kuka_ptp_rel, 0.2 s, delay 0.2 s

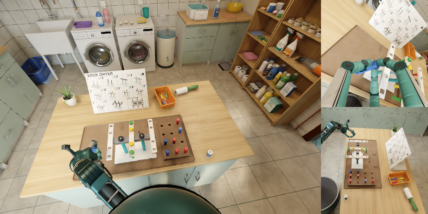R joints -57 1 117 4 -61 107, 393 349 1078, 77 17 -62, 30 -95 12, 12, tips 0 -14 151, 13 7 151, -12 7 151. Torso joints 843. Base. Head 5 49. Camera 108 7 1735, 66 5 -75, 8 -100 0

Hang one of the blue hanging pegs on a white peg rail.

PTP_REL {A1 0.33, A2 -4.43, A3 0.47, A4 -3.94, A5 6.52, A6 -7.86}
GRIP(8.9)
SET_thumb({thumb_x 0.0, thumb_y -1.8, thumb_z 1.9})
SET_index({index_x 2.9, index_y 2.0, index_z 2.1})
SET_middle({middle_x -2.0, middle_y 2.0, middle_z 3.0})
